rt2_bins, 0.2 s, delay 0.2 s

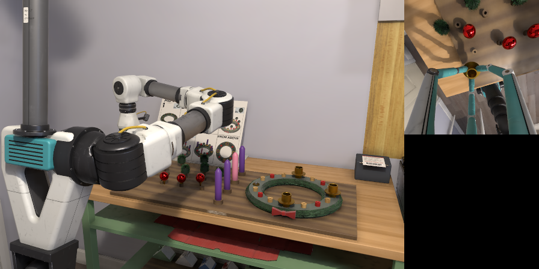R 489 68 929, 0 0 -100, -76 -65 0, 23, tips 0 -17 199, 16 9 199, -16 9 199. Base. Camera -540 -656 1371, 89 38 -25, 39 -92 -1

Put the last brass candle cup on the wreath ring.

0 137 87 144 128 129 170 243 128 130 127 126 127 127 131 126 127 128 128 128
